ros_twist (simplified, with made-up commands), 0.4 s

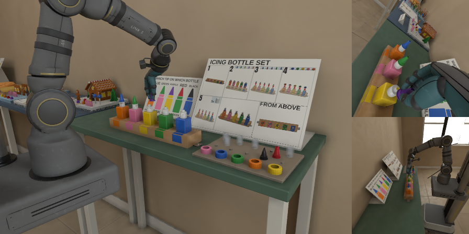R 429 95 148, 0 0 -100, 23 97 0, 7, tips 14 30 104, 20 48 105, 5 50 105. Base. Camera -97 -661 329, 62 74 -28, 76 -65 -4

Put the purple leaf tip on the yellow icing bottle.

twist: {linear: {x: -0.004, y: 0.017, z: -0.004}, angular: {x: 0.00, y: 0.00, z: 0.00}}
gripper: {position: 0.000}
thumb: {thumb_x: -0.004, thumb_y: -0.004, thumb_z: 0.001}
index: {index_x: 0.000, index_y: 0.003, index_z: 0.001}
middle: {middle_x: 0.000, middle_y: -0.002, middle_z: -0.001}
cmd_vel: {linear: {x: 0.000, y: 0.000}, angular: {z: 0.000}}
